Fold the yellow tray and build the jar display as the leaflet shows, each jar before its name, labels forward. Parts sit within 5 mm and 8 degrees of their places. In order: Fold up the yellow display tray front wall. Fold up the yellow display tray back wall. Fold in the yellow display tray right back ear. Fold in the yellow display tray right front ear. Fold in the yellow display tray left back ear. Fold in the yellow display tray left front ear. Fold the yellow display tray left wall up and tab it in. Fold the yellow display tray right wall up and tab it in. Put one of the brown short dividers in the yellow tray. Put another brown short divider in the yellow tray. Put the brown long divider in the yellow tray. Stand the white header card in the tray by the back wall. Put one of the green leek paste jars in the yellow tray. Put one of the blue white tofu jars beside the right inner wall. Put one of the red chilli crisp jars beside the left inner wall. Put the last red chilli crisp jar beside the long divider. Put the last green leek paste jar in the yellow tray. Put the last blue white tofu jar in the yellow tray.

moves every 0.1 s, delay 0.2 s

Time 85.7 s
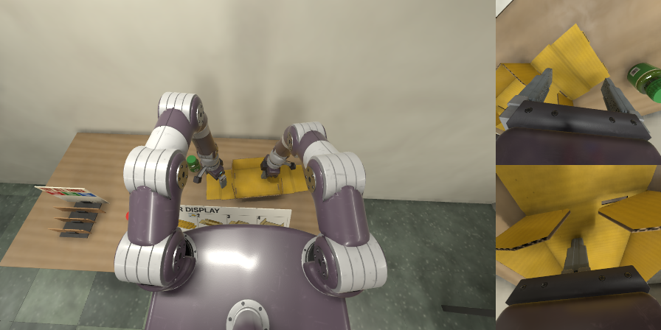C559 R523726365474597498509500400000e543610333 L467713356500600500423500564094e465589337

L497502499500483499500
L497503500500483499500
L498504500500483498500
L498505500499483498500
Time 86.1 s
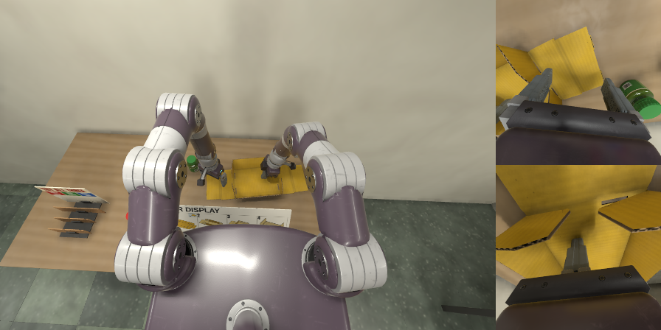C559 R523726365474597498509500400000e543610333 L466714356501600500409501542094e463589337

L498506501499483499500
L498507501500483499500
L498507501500483498500
L499509501500483498500
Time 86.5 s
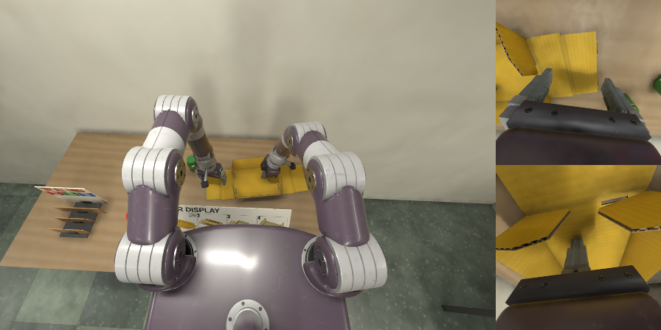C559 R523726365474597498509500400000e543610333 L464716355503600500401503517094e461592338

L500511501500484499500
L501514501500490500500
L501516501500496500500
L501515501
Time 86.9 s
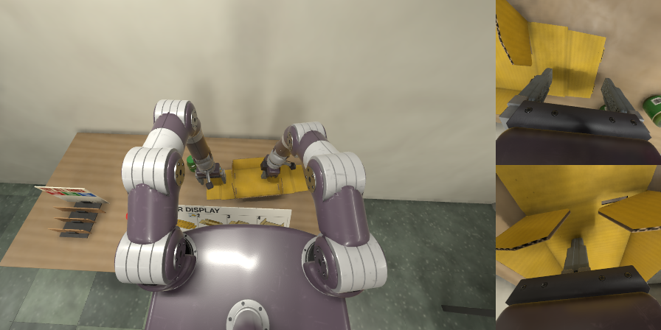C559 R523726365474597498509500400000e543610333 L464721356505600501400505492094e460597338

L502512500
L502506500
L501502500
hold
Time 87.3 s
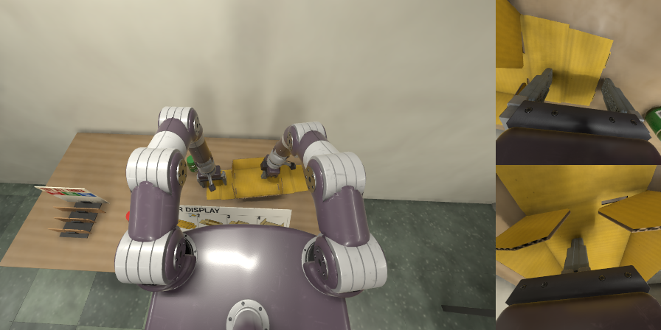C559 R523726365474597498509500400000e543610333 L464727355505600500401505491094e461602339

hold
L502500500500500499500
L503501499
L503501499
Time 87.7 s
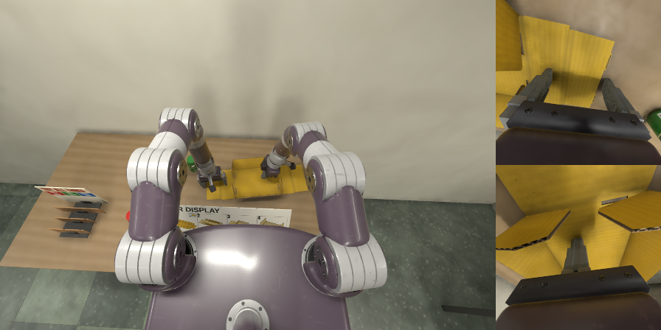C559 R523726365474597498509500400000e543610333 L465727356506600501401506491094e461602338

L504501500
L505501501
L505501502
L505501502
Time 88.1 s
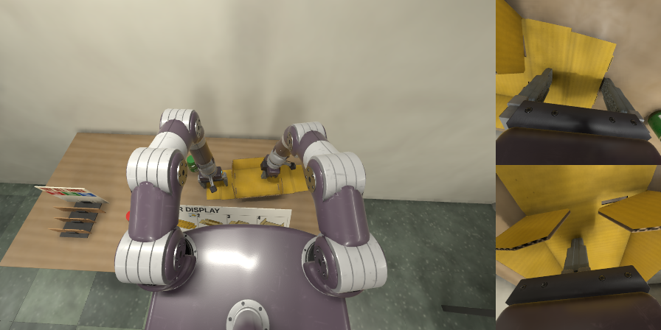C559 R523726365474597498509500400000e543610333 L466727355506600501401506491094e462602338

L504500502
hold
hold
hold
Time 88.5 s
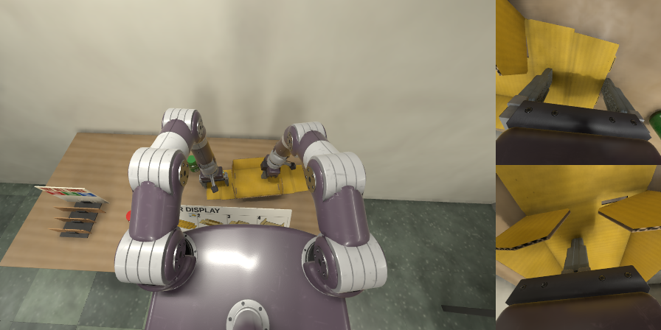C559 R524726365474597498509500400000e543610333 L467727355505600501401505491094e463602338

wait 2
L504499501
L504498501
L505497501
L505495501
L505493501
L505491502
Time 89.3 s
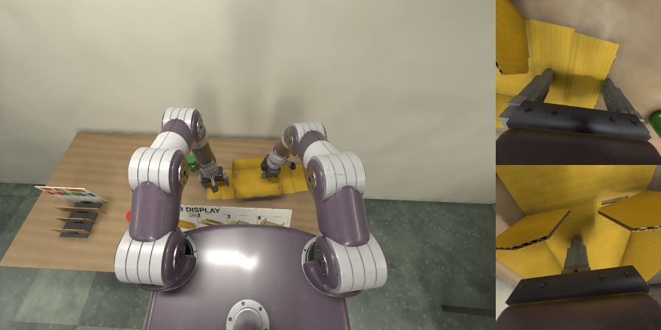C559 R524726365475597498509500400000e543610333 L467726355505600501401505491094e463601338

L506491502
L507491502
L507491502
L508491502
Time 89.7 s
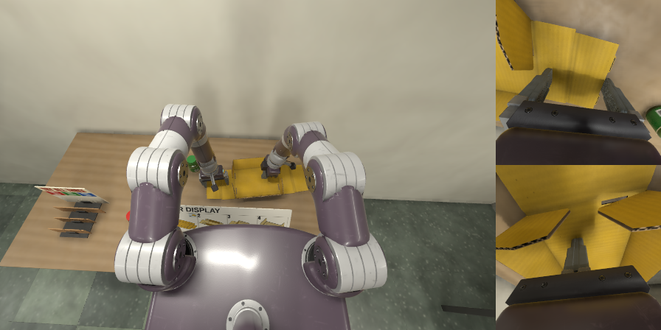C559 R524726365475597498509500400000e543610333 L467723355505600501401505491094e464597338

L509491502
L509491502
L510492503
L511493503
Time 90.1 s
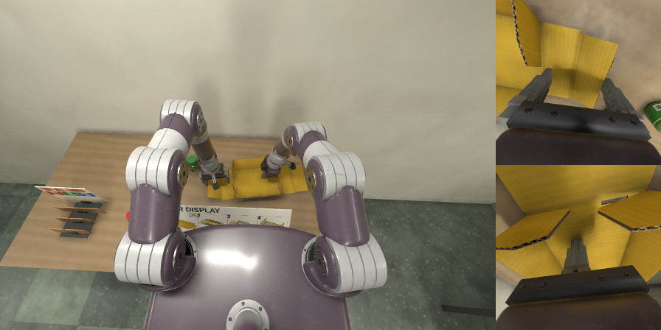C559 R524726365475597498509500400000e543610333 L469719355505600501401505491094e465593338

L509496502
R500511498 L506499502
hold
hold
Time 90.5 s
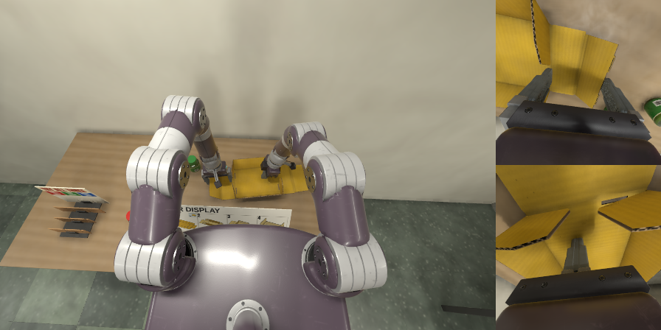C559 R524726365474597498509500400000e543610333 L471716355505600501401505491094e467591337

L506499503
L509496503
L512494503
L513495503
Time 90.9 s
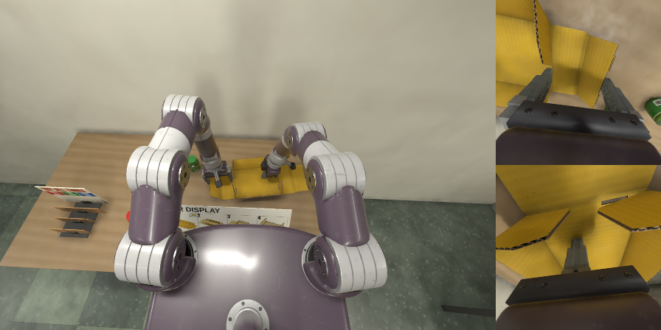C559 R524726365474597498509500400000e543610334 L472715356505600501401505491094e468590337

L513497503
L513499503
L513502503
L514504502
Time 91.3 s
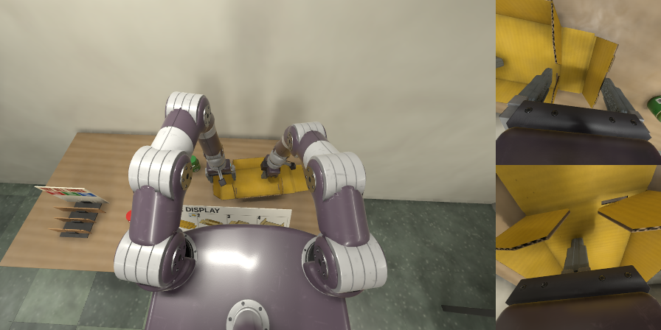C559 R524726365474597498509501400000e543610334 L477712356505600501401505491094e471588337

L517507503
L518509503
L518511503
L517512503
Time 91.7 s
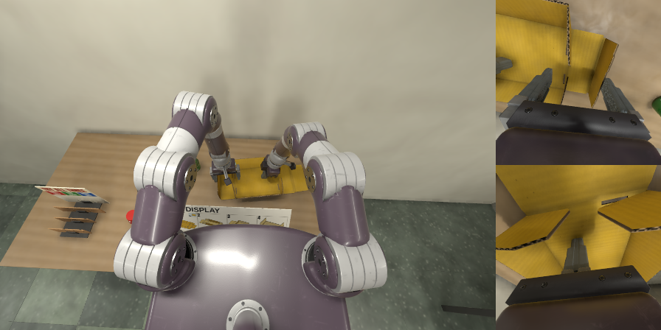C559 R523726366474597498509501400000e542610334 L482712357504600501400504492094e475588337

L516514503
L515515504
L511516503
L509516503
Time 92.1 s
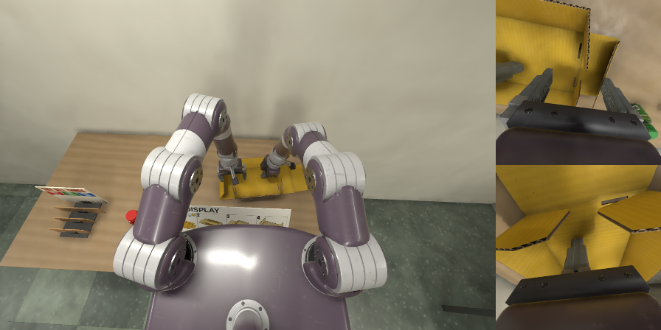C559 R523726366474596498509501400000e542610334 L488714357503600501400503492093e479591337

L506516502500500497500
L506511505
L506507503
R500510498 L506505502
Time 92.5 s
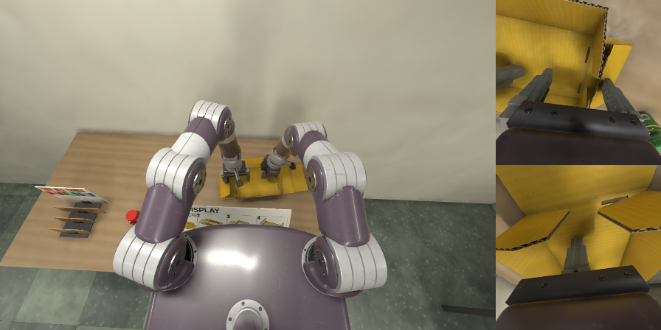C559 R524726365474597498509500400000e543610333 L492719357506600500401506491094e482596336

L504503502
L502501501
R500511498
hold
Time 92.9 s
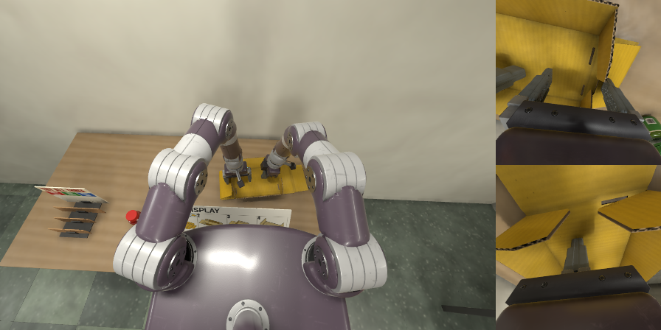C559 R523726365474597498509500400000e543610333 L493721358506600501401506491094e482598336

hold
hold
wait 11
L494499499
L487497498500500501500
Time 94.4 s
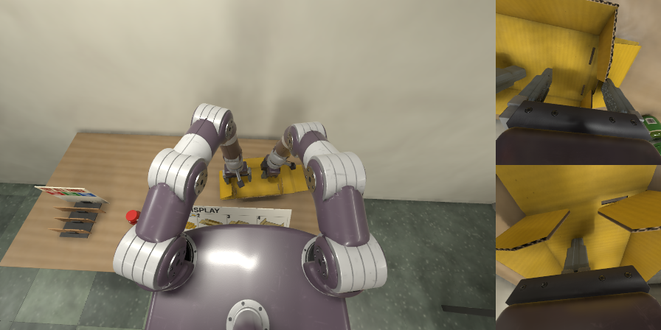C559 R523726365474597498509500400000e543610333 L493721358506600501401506491094e482597336

L478496496499500502500
L472497496499500503500
L470500497500500503500
L471502499500500503500
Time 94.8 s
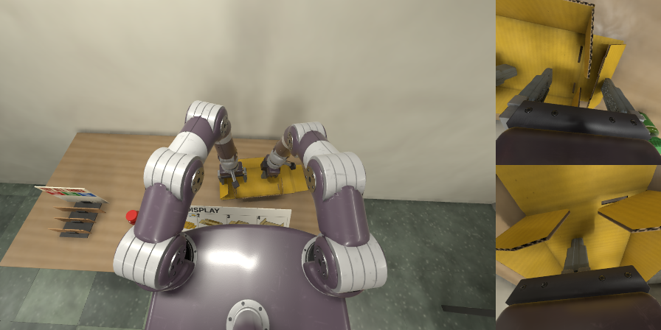C559 R523726365474597498509500400000e543610333 L484719356504600500400504491094e477595337

L474504499499500503500
L477506498
L482507499500500502500
L489506500
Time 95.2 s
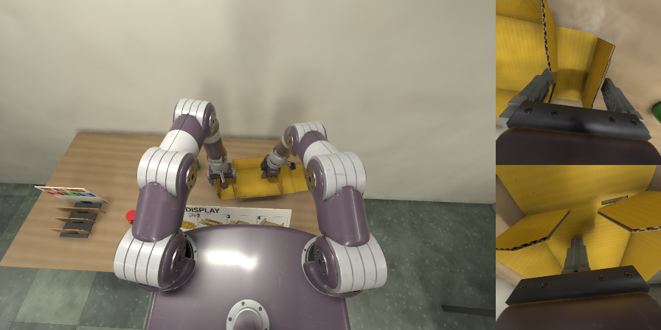C559 R523726365474597498509500400000e543610333 L473721355500600500400500491094e470596339

L495504500
hold
hold
hold
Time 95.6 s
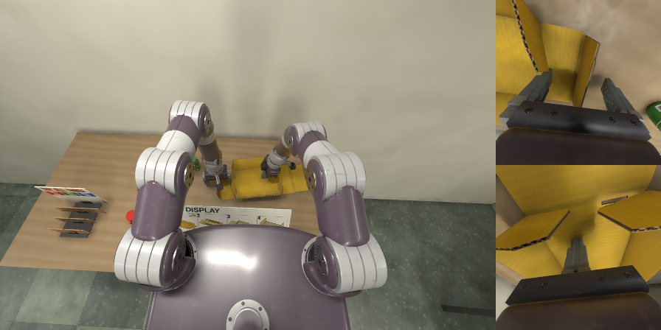C559 R523726365474597498509500400000e543610333 L470723355499600500400499491094e468597340

L501500500500500500497
hold
L500500501500500500497
L500500501
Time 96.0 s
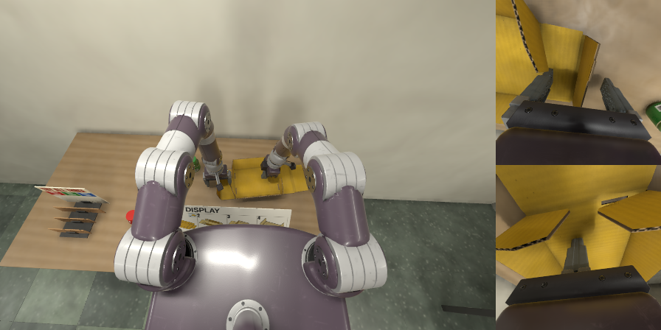C559 R523726365474597498509500400000e543610333 L470723355499600500400499491091e468597340

L500500500500500500497
hold
L501500501500500500497
L501500501
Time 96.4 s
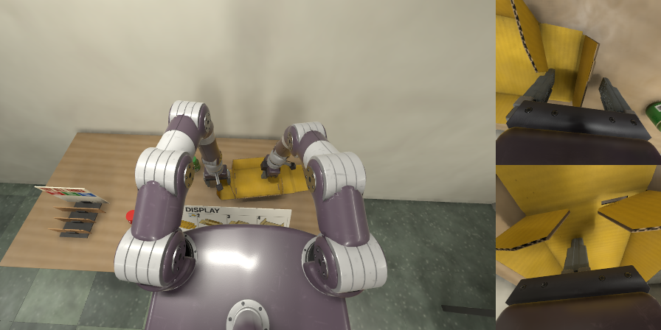C559 R523726365474597498509500400000e543610333 L470723355499600500400499491085e468597340

L500500500500500500497
L500500500
L501500501499500500497
L501500501
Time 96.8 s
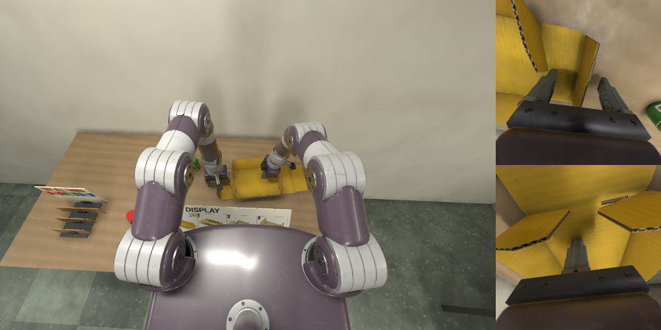C559 R523726365474597498509500400000e543610333 L470723355499600500400500491079e468597340

L500500500500500500497
L500500500
L501500501500500500497
L501500501
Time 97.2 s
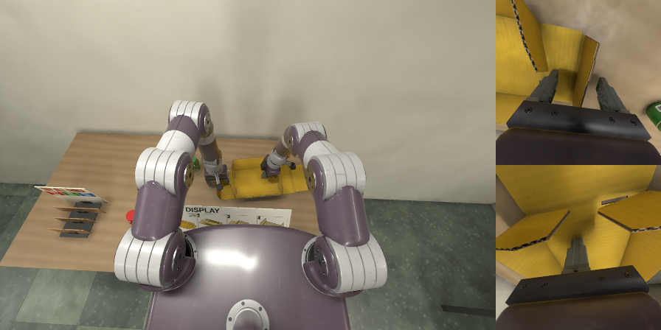C559 R523726365474597498509500400000e543610333 L470723355500600500400500491073e468597340

L500500500500500500497
L500500500
L501500500500500500497
L501500501
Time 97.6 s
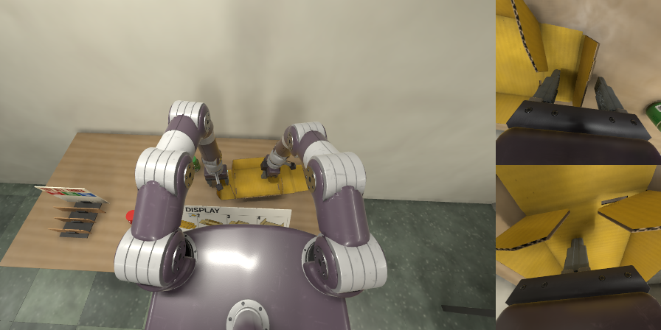C559 R523726365474597498509500400000e543610333 L470723355500600500400500491067e468597340

L500500501500500500497
hold
L501500500500500500497
L501500500
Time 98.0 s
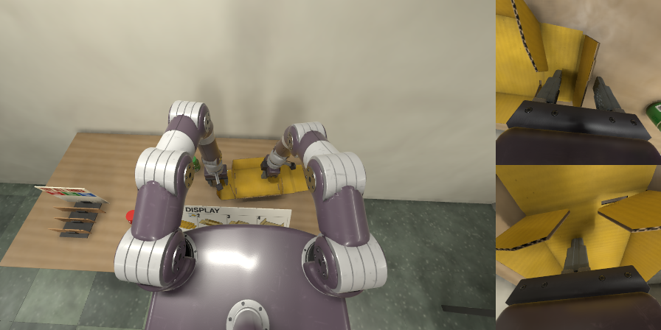C559 R523726365474597498509500400000e543610333 L470723355500600500400500491061e468597340

L500500500500500500497
hold
L501500501500500500497
L501500501
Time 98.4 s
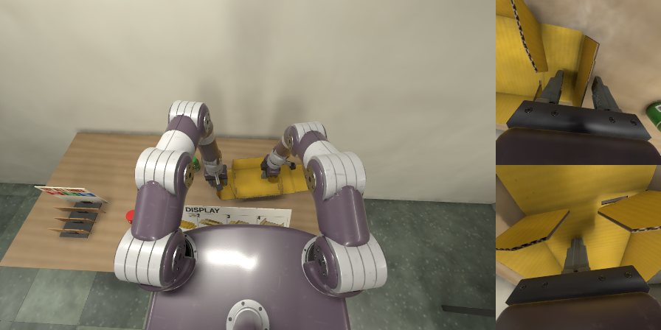C559 R523726365474597498509500400000e543610333 L470723355500600500400500491055e468597340

L501500500500500500497
L500500500
L500500501500500501497
hold
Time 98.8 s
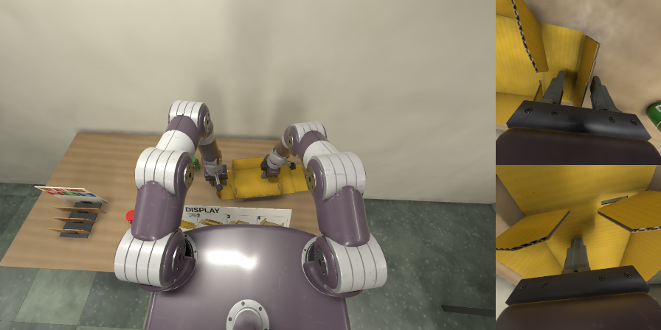C559 R523726365474597498509500400000e543610333 L470723355500600500400500491049e468597340

L501500500500500500497
hold
L500500500499500500497
hold
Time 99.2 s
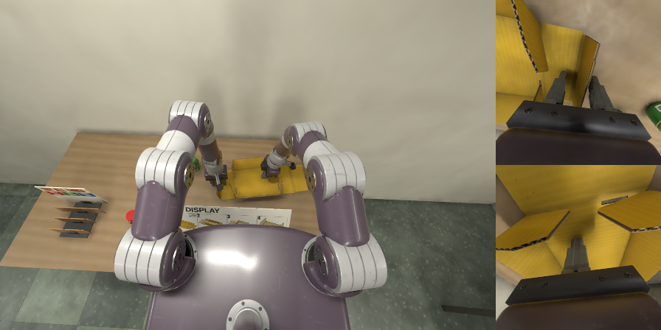C559 R523726365474597498509500400000e543610333 L470723355499600500400500491043e468597340

L501500501500500500497
hold
L501500501500500500497
hold
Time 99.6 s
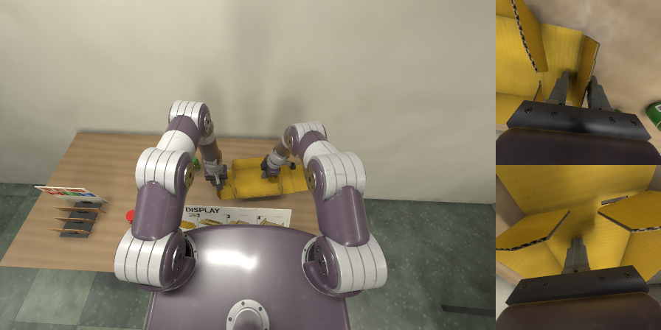C559 R523726365474597498509500400000e543610333 L470723355499600500400499491037e468597340

L500500500500500500497
hold
L500500501500500500497
hold
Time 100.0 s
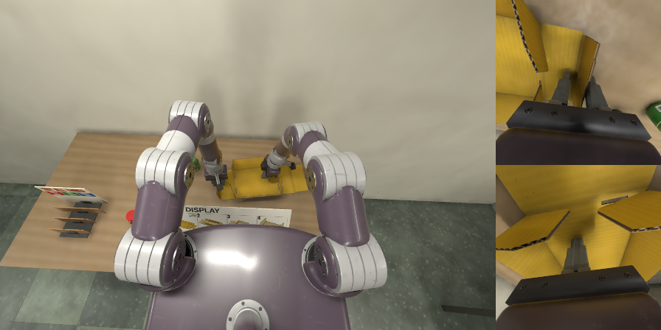C559 R523726365474597498509500400000e543610333 L470723355500600500400500491031e468597340

L501500500500500500497
hold
L500500500500500500497
L500500501
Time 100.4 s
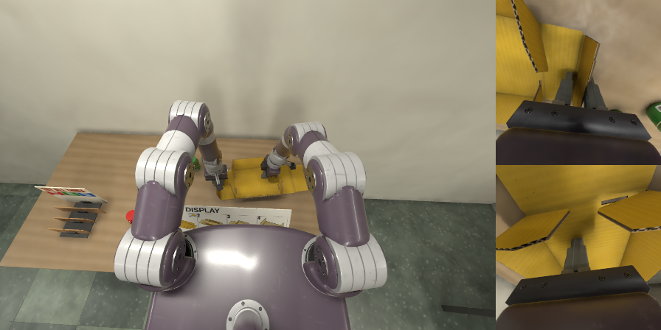C559 R523726365474597498509500400000e543610333 L470723355500600500400500491025e468597340

L501500501500500500497
hold
L500500500500500500497
hold
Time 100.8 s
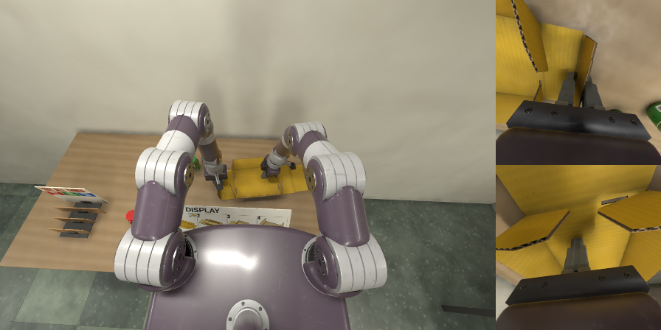C559 R524726365474597498509500400000e543610333 L470723355500600500400500491019e468597340

L501500501500500500497
L501500501
L501500500500500500497
L500500500
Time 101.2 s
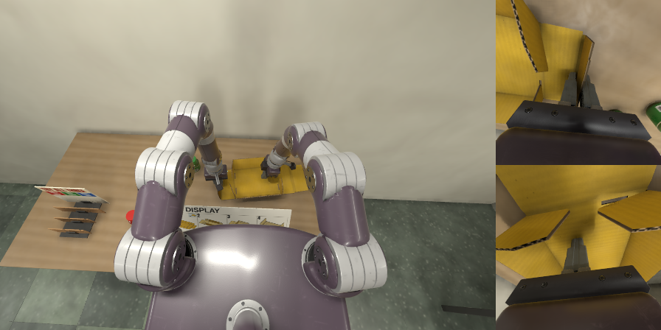C559 R524726365474597498509500400000e543610333 L470723355500600500400500491013e468597340

L500500500500500500497
hold
hold
L501498501
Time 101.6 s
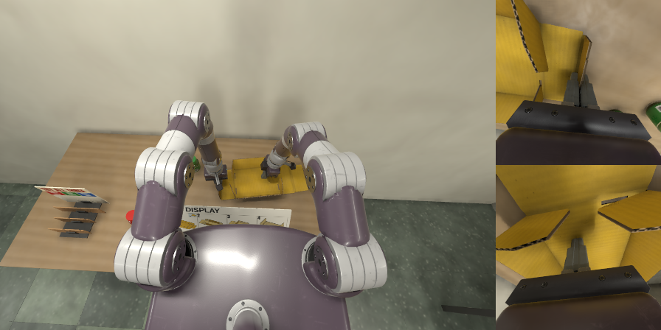C559 R523726365474597498509500400000e543610333 L470723355500600500400500491007e468597340

L501495501
L501492501
L502490501
L503488502
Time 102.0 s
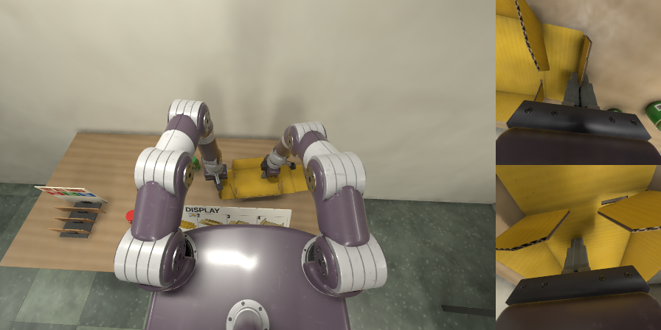C559 R523726365474597498509500400000e543610333 L470721355500600500400500491007e468595339

L504486502499500501500
L506485503
R500511498 L508486503500500502500
L509486503500500503500
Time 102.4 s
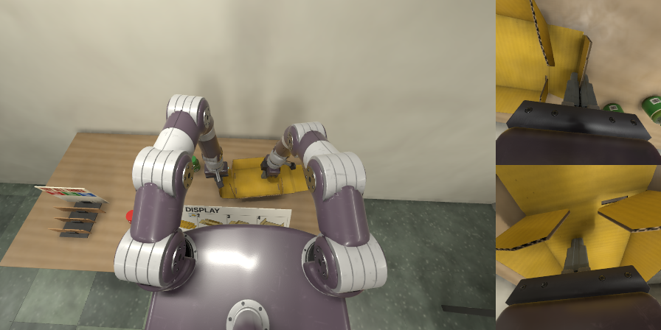C559 R523726365474597498509500400000e543610333 L471715355499600500400499491007e469590338

L511486503
L513487502499500502500
L514489502499500503500
L513492502500500503500
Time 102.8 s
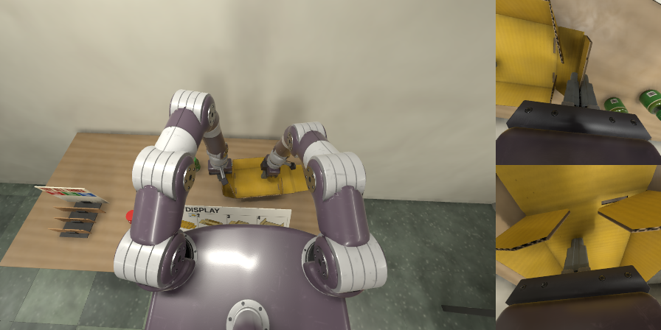C559 R523726365474597498509500400000e543610333 L476710356495600500401495491007e474586336

L513494502500500504500
L515495502500500504500
L516496502500500504500
L516498502500500504500
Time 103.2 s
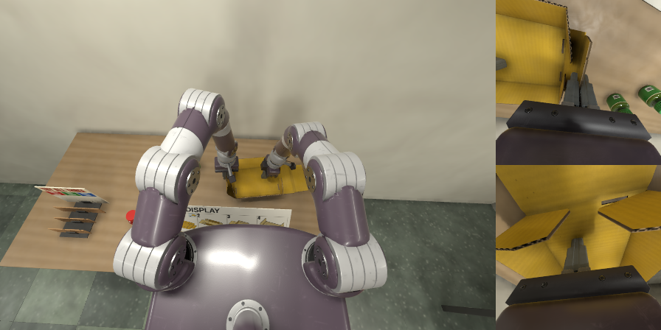C559 R524726365474597498509500400000e543610333 L481707356489599499401489491007e480585334

L514500503500500504500
L512501502500500503500
L510502502
L506503502500500500500
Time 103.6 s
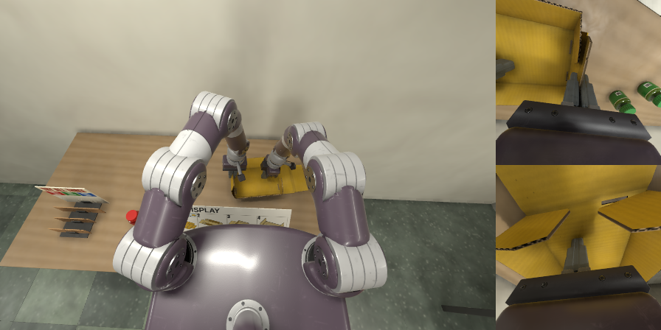C559 R523726365474597498509501400000e543610334 L487706357482598498402482491007e486586332

L503503501
L501503501
hold
hold
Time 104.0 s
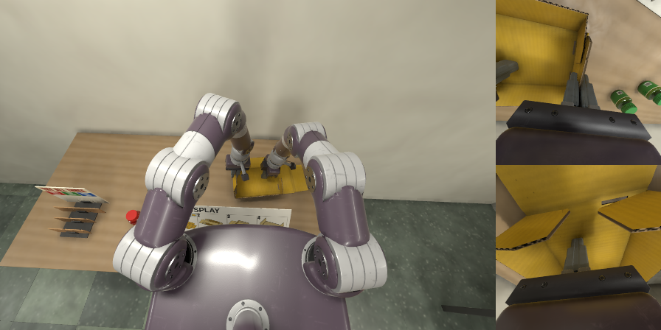C559 R523726365474597498509501400000e543610334 L488706357481598498402481491007e488586332

L500503501500500497508
L500505501501500495500
L499509501501500493500
L499513501501500491500
L500518502501500490500
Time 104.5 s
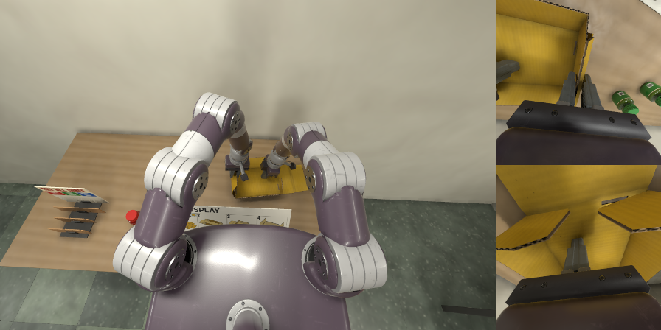C559 R523726365474597498509501400000e543610334 L488706357485599499402485491017e485586333

L501524502500500491500
R500512498 L502528502500500492500
R501502503499500500500 L502502504499500500500
hold
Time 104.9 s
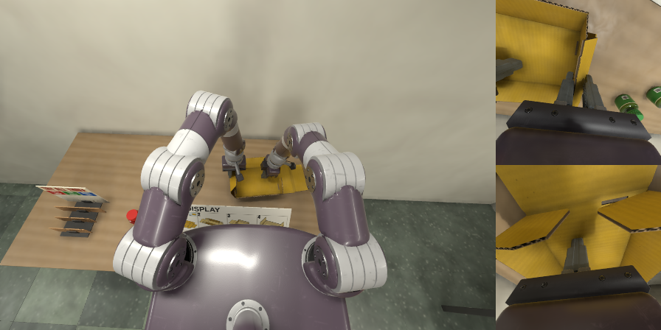C559 R524726367474597499509502400000e543611335 L487707359492600500401492491020e483586335

hold
hold
hold
L500502499501500498500
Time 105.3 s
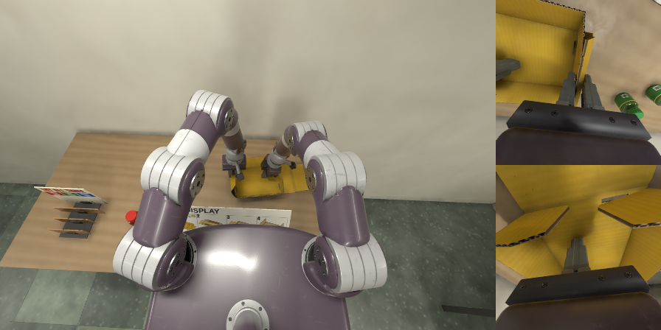C559 R524726365474597498509500400000e542609333 L487707357491600499401491491017e483585332

hold
R499505500
R499507500
R499508500
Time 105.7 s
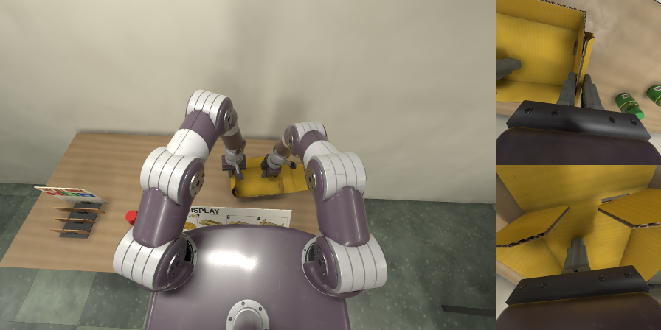C559 R524726365474597498509501400000e543610333 L487707358492600499401492491017e483585332

hold
hold
R499509500
hold
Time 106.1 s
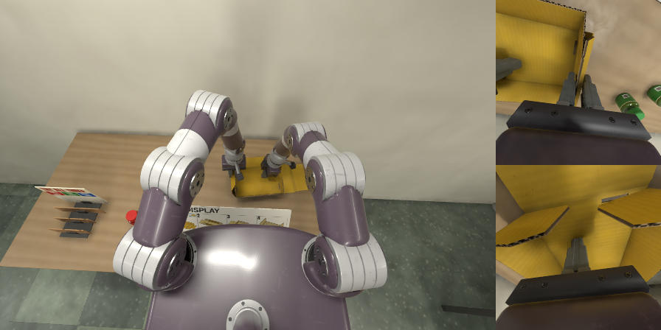C559 R524726366475597498509501400000e542610334 L487707358492600500401492491016e483585333

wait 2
L501502499500500500540
L501501499500500499540
L500500498500500495540
L499498499500500491540
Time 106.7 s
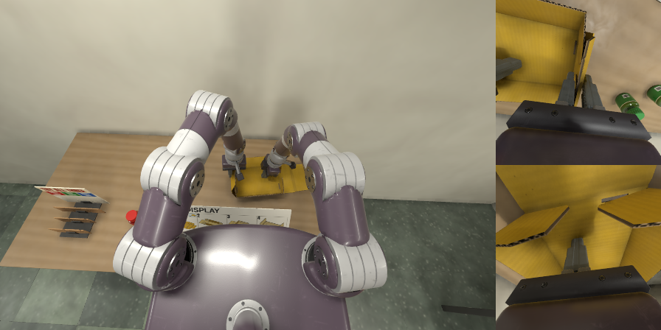C559 R524726366475597498509501400000e542610334 L487707358492600500401492491050e483585333

L497499500500500486535
L495502500501500483500
L494503500502500482500
L495503500502500481500
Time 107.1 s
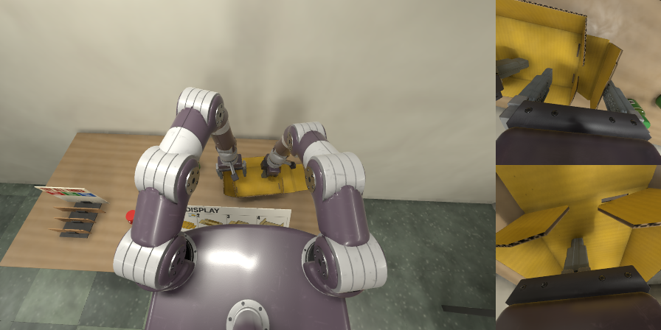C559 R524726366475597498509500400000e542610334 L486707357511599500401511491094e474584334

L497505500502500481500
L499507501502500481500
L500507501502500481500
L501505501502500483500
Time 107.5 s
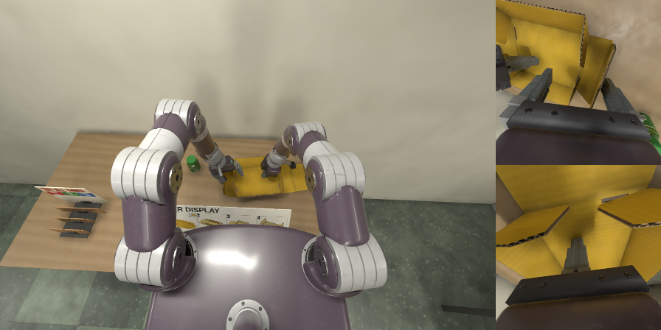C559 R524726366475597498509501400000e543610334 L485709357537593503408537491094e462591331

L502505501501500486500
L504505501501500489500
hold
L506504500500500497500
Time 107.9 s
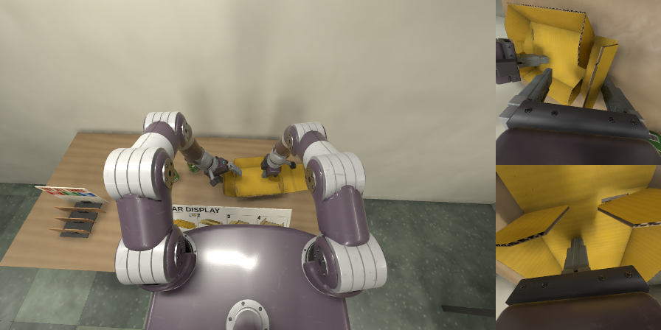C559 R524726366475597499509501400000e543610334 L485711358555584505417555493094e454598331

hold
hold
L500502500500500496500
L494501499500500495500
